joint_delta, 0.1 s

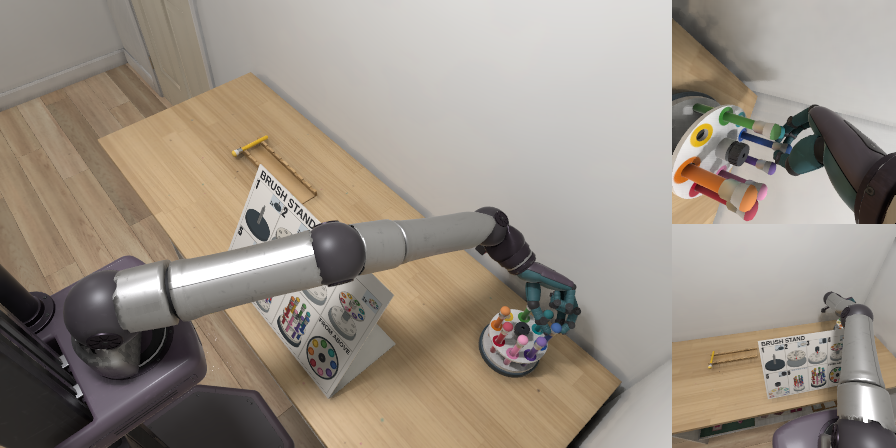R joints 26 84 27 28 83 -61 -151, 704 -430 987, -45 -70 -55, 85 -53 -3, 12, tips 15 33 124, 24 59 125, 6 60 125, -10 43 56, -22 42 51. Torso joints 781. Base. Camera 114 -480 1836, 39 48 -79, 78 -63 0

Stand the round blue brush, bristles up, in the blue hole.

R498510499492498502503488t501510497i499496499m499494498r500500500l500500500 B500500500
